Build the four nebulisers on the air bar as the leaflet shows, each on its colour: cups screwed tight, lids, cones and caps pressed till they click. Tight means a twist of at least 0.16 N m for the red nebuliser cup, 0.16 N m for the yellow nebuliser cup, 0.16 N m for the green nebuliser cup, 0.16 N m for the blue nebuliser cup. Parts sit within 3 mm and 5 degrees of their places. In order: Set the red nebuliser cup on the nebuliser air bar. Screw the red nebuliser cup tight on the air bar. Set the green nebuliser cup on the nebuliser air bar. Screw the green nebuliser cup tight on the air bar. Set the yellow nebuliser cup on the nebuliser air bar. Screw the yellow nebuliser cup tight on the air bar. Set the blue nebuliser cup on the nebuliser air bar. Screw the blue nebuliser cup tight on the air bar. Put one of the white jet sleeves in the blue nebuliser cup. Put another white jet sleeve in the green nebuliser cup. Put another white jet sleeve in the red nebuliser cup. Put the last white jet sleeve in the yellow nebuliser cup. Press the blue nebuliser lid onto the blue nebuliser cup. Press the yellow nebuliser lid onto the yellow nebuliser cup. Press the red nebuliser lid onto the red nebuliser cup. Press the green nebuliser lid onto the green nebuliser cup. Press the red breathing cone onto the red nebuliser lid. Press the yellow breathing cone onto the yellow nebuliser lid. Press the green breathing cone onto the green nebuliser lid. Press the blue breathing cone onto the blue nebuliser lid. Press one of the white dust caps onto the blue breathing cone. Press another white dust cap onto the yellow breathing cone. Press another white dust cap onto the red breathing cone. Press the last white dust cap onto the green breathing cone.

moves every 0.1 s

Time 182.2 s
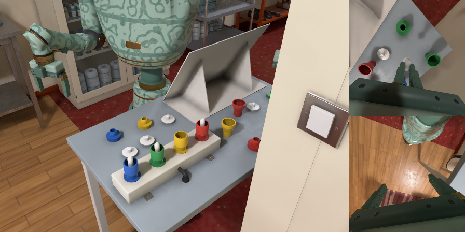C537 R387651490500600500594500466110e414622551 L597642484501600501593500463013e603535536

L457487471500500501500e505502477
L456487471e505506475
L456488471e505507470
L456489471e504509466
L456489470e502511462
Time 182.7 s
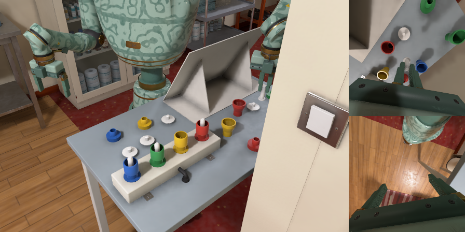C537 R387651490500600500594500466110e414621551 L573635468500600500593500463013e605537520

L457488470
L457488471
L457489471
L457489471
L456488471
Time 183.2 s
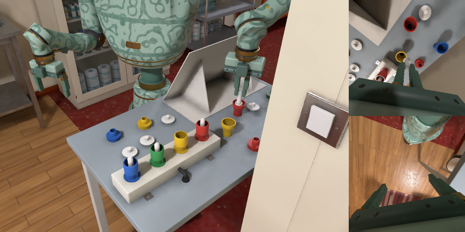C537 R387651490500600500594500466110e414622551 L550629452500600500593500463013e603543495

L457488471
L456488470
L457488470
L457489470e471505456
L457490470e468502458
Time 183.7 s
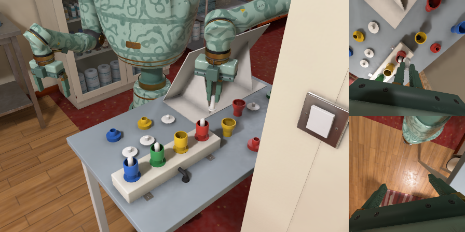C537 R387651490500600500594500466110e414622551 L526622435500600500593500463013e591549470

L457491470e464501460
L458494472
L461498474
L469505479499500500500
L478511485
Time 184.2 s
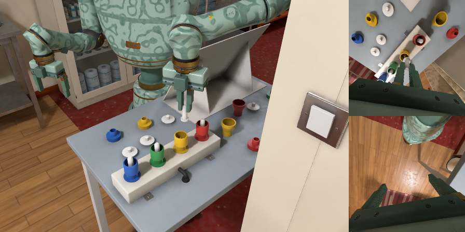C537 R387651490500600500594500466110e414622551 L506622421501600500593499463013e572550452

L489513492
L498513497
L501509500
L501505501
L500503501
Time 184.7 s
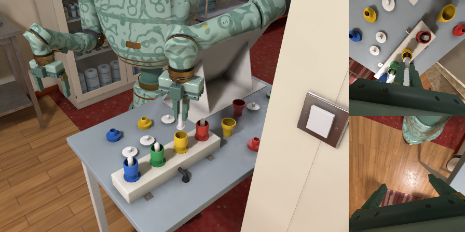C537 R387651490500600500594500466110e414622551 L504627420501600499593499463013e568553450

hold
hold
hold
L501505502
L501511503
L500513502
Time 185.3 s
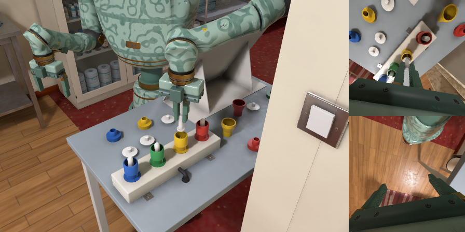C537 R387651490500600500594500466110e414622551 L504630420501600499593499463013e568554450

L500513501
L500513500
L500513500
L500512500
L501510501
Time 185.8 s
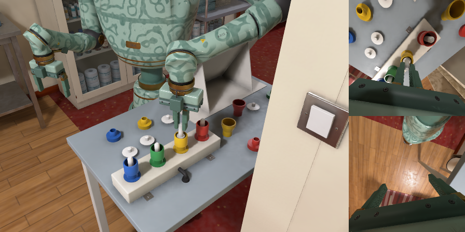C537 R387651490500600500594500466110e414622551 L504637420501600499593499463013e567558450

L501509501
L500508500
L500508501
L500508501
L500506501
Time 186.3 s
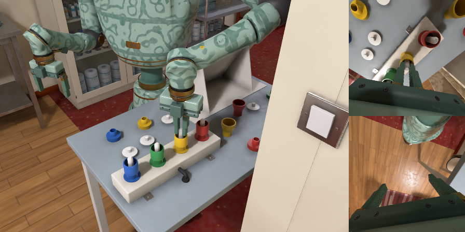C537 R387651490500600500594500466110e414622551 L504642421500600499593499463013e566560450

L500503501
hold
hold
hold
L500500500500500500519
hold
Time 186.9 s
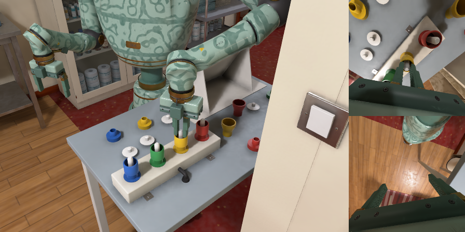C537 R387651490500600500594500466110e414622551 L504643421500600499593499463032e566561450

hold
hold
L500495501
L500487501
L497477502
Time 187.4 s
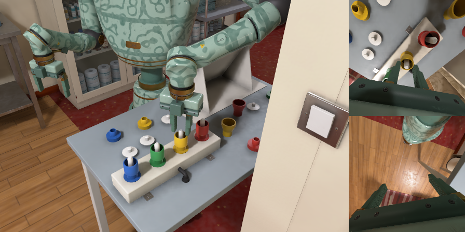C537 R387651490500600500594500466110e414622551 L504639421500600499593499463032e566560450

L489470505
L478473510500500500509
L465485516
L456498520
L455506521
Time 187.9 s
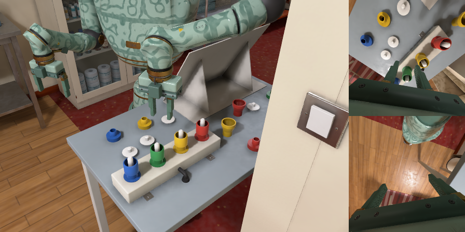C537 R387651490500600500594500466110e414622551 L488631428501600498593499463041e558556446

L455509521
L456510521
L455510521
L455510521
L457510520
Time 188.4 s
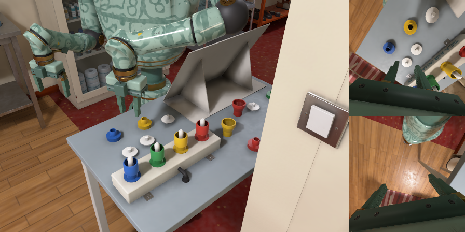C537 R387651490500600500594500466110e414622551 L463637439501600499593499463041e536562441

L459510520
L464511517
L471513514
L481513509
L493512504
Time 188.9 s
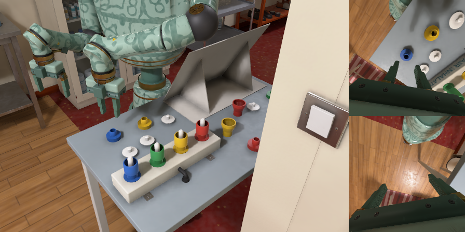C537 R387651490500600500594500466110e414622551 L447643446501600499593499463041e518567442

L499510501
L500506500
L500503500
hold
L501501500
